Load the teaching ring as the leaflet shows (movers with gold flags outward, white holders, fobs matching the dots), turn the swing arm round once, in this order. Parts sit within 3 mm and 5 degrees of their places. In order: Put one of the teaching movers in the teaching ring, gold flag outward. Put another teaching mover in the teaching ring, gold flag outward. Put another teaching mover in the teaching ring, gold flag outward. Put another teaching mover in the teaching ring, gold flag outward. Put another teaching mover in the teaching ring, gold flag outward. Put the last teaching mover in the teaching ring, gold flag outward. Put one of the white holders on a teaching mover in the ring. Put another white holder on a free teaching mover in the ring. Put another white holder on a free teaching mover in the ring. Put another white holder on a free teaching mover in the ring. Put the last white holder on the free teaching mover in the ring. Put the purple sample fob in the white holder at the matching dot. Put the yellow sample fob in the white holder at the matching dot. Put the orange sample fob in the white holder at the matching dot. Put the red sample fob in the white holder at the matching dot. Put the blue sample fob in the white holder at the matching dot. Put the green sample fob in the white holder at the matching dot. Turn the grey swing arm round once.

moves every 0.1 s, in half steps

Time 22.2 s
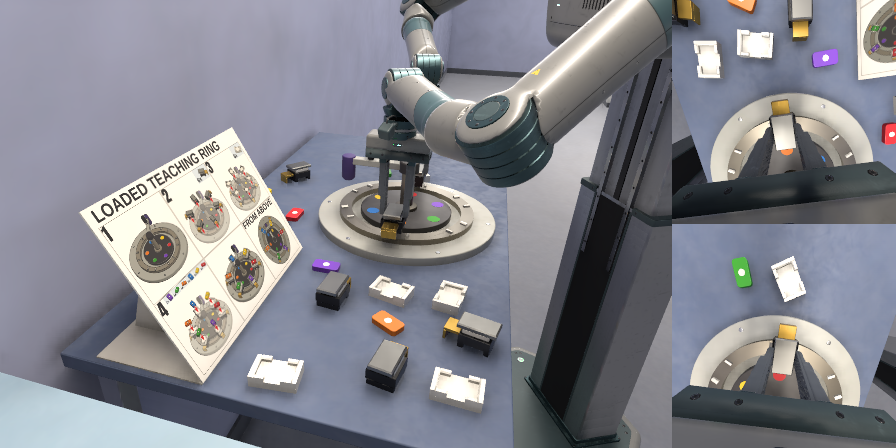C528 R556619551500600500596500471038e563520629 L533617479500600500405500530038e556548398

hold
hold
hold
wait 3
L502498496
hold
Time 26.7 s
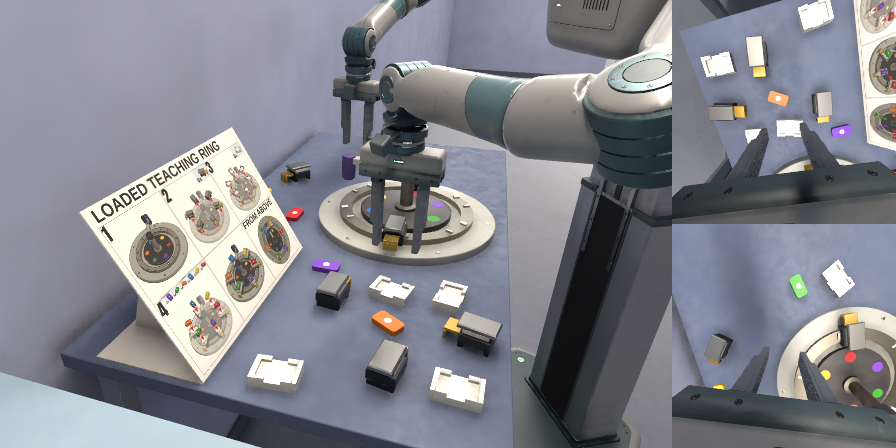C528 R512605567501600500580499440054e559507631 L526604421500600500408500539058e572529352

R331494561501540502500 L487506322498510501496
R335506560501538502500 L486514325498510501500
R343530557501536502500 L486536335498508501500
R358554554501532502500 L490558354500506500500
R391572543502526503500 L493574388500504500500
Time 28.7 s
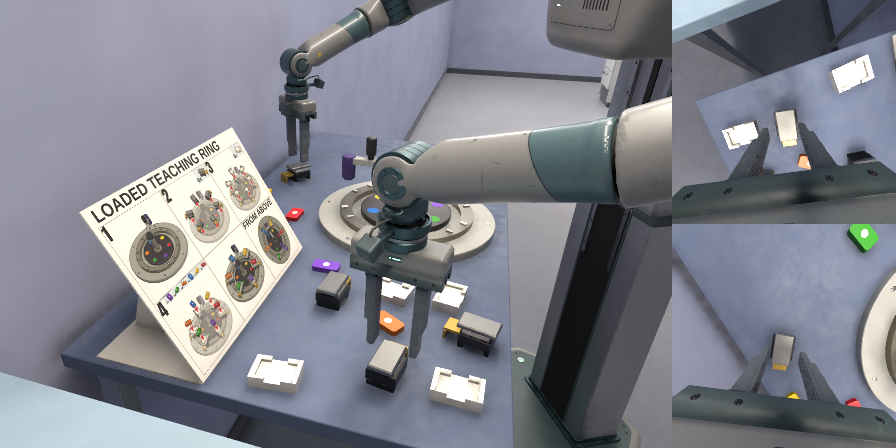C528 R473621581500600500558500419054e544518615 L522622381500600500411500546054e589525338

R503498501
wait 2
R503508501 L501506502
R504518502 L500518500
R504530502 L500530500
R504536502 L500538500
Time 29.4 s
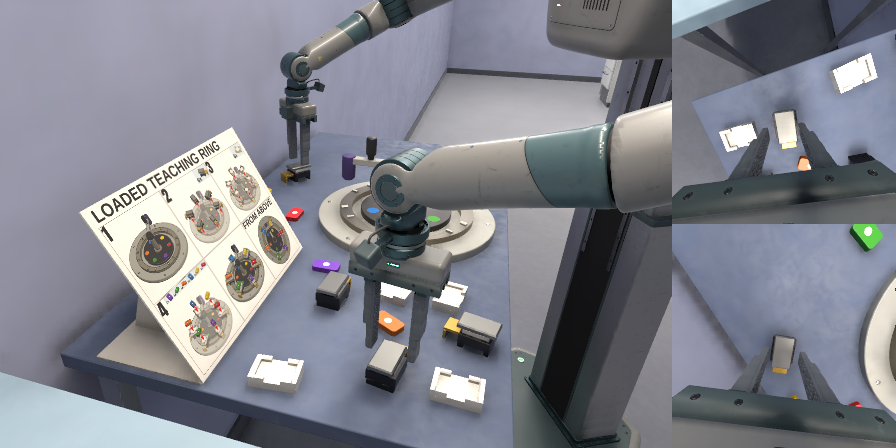C528 R474625582500600500558500419054e544519614 L521625382500600500411500546054e589526339

R501536502 L500536500
R501530502 L502528499
R503520501 L502516499
R504512502 L502508499
hold
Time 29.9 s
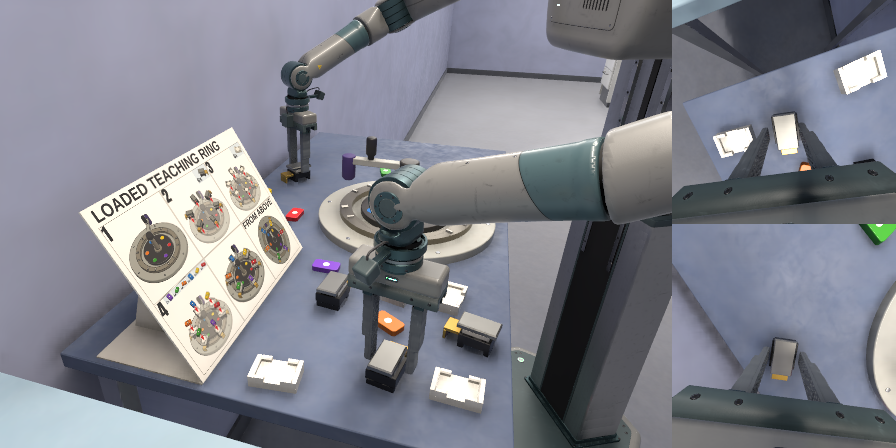C528 R474630582500600500558500419054e543522612 L521630381500600500411500546054e588528341

hold
R502498499
R502498499500500500475 L502498499500500500475
hold
hold
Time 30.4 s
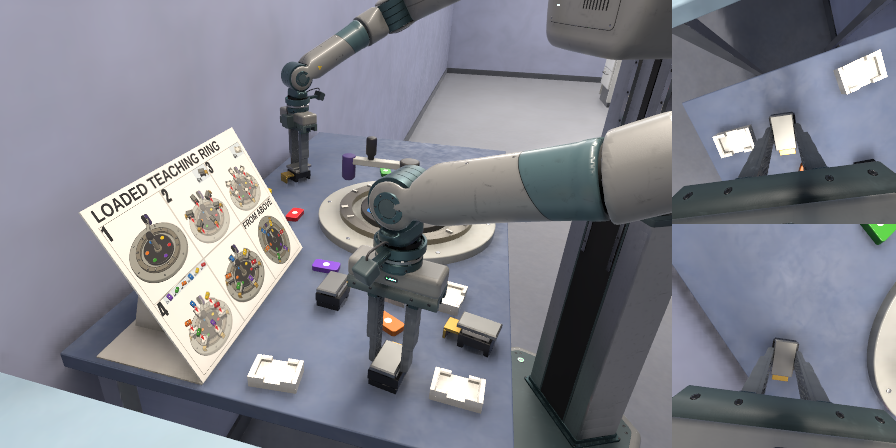C528 R474630582500600500558500419038e543522612 L521630381500600500411500546038e588528341

hold
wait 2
R510478493501508502500 L507480510500504500500
R522458482501518502500 L511458524500512500500
R550432460500542500500e528482537 L525432558500530500500
R581420437500566500500e538484544 L539416592500546500500
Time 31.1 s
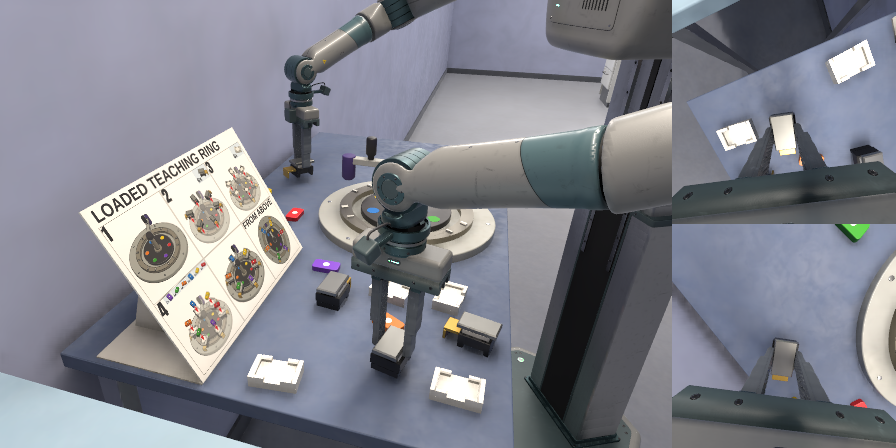C528 R478624579500600500547500412038e545520615 L523623386500600499416500554038e588527340

R605428420499588498500e549508539 L553422623502562499500
R616446408498600501500e554538526 L561438638502570499500
R621468400499604498500e561574507 L564464643502574499500
R619482398500608500500e562596491 L565484644502574499500
R618488397500610500500e552594481 L568494645502576499500
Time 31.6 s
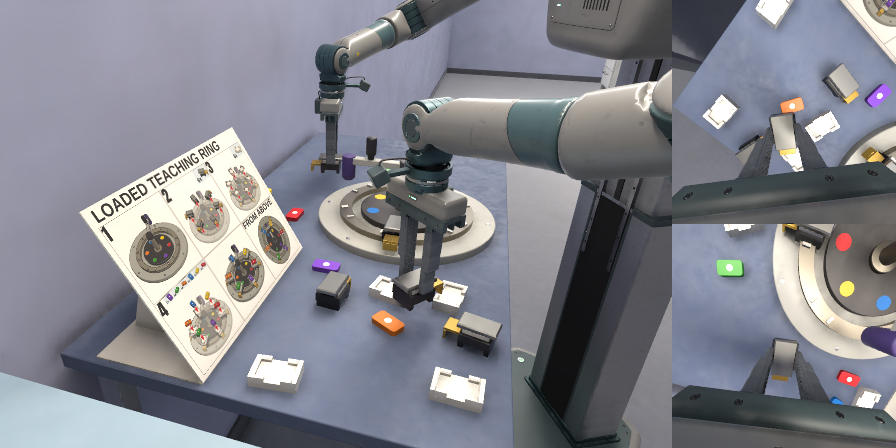C528 R500616560500600500481500402038e557527620 L535614413500600500450500586038e582526343

R618490397500612500500 L573500651500578500500
R608494406500602500500 L578500655500580500500
R590500423500584500500 L580500656500582500500
R564510449500558500500 L580498656502582499500
R537520469 L579498657502582499500
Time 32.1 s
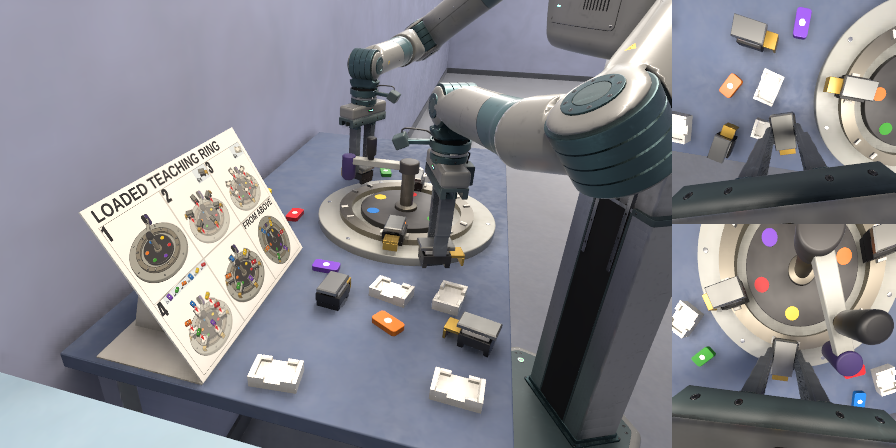C528 R517616545499600501432500427038e564541616 L548615441500600500497500600038e568534360

R517522486 L578496660501582497500
R507522493499506498500 L574494660500582500500
R503514498 L572492657500582500500
L572490647500582500500
L567492629502572499500
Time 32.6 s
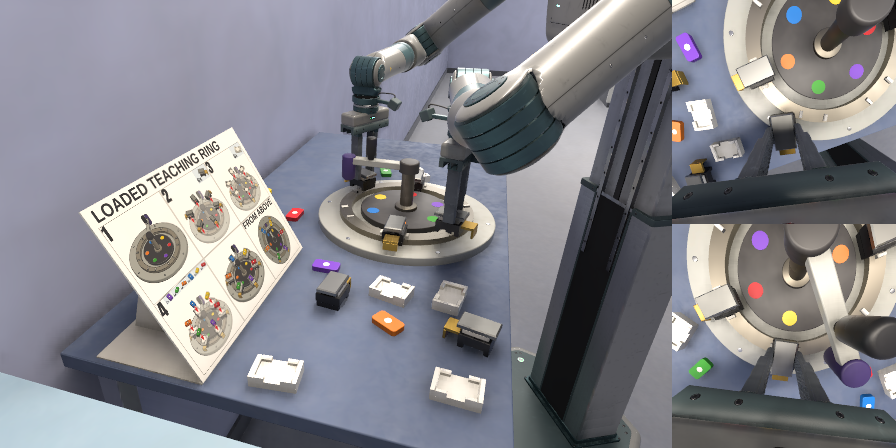C528 R519620543500600500427500432038e565544614 L564614475500600499556500583038e553540389

L557498604502558499500
L542508571502538499500
L526520541500522500500
L512524518
L505522507
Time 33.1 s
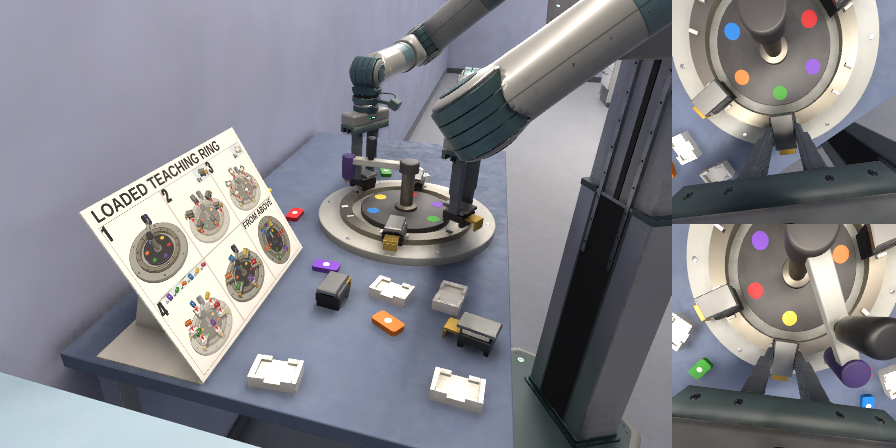C528 R519620543500600500427500432038e565544614 L570617487500600499573500568038e549542406

L502516503
hold
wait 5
L502498496
R502498496
hold
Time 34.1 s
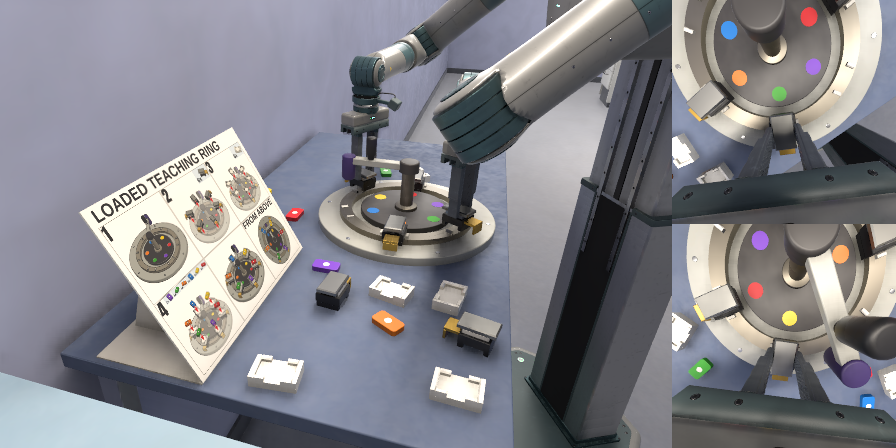C528 R519620543500600500427500432038e565544614 L570619487500600499573500568038e549543406

hold
R501496497
hold
R502496499
hold
R503500498501500502500 L503502498
R505506497 L505508497
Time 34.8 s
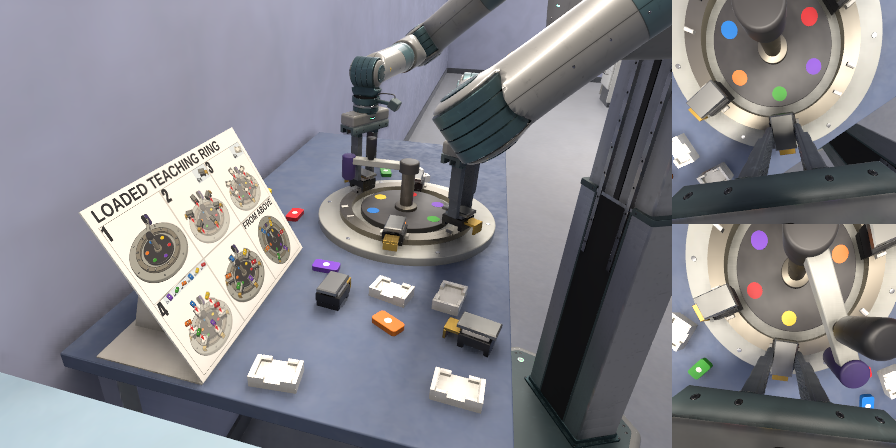C528 R519620543500600500427500432038e565544614 L570619487500600499573500568038e549543406

R505512497501498502500 L505516497e513514494
R505516497 L505520497e513514494
R503518498 L503520498
R503518498 L502518499
R503514498 L503514501
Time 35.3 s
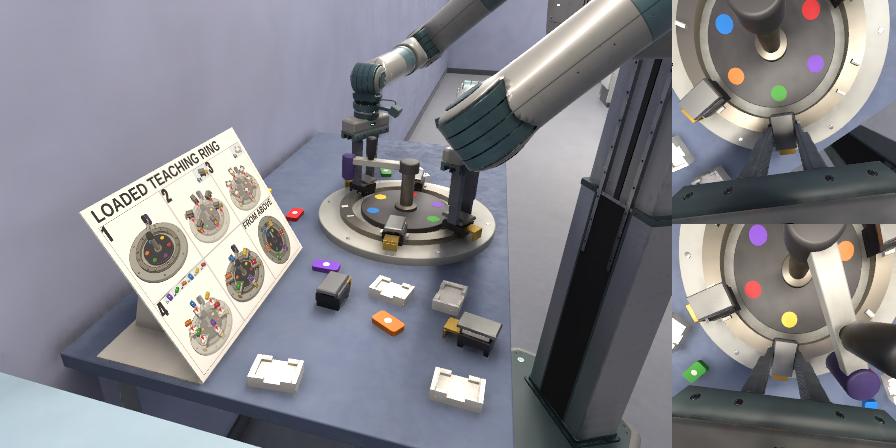C528 R519623542500600501427500431038e565546613 L571623487500600499573500568038e552545405

hold
hold
hold
R502498499
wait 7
R502498499500500500514 L502502499502500499515
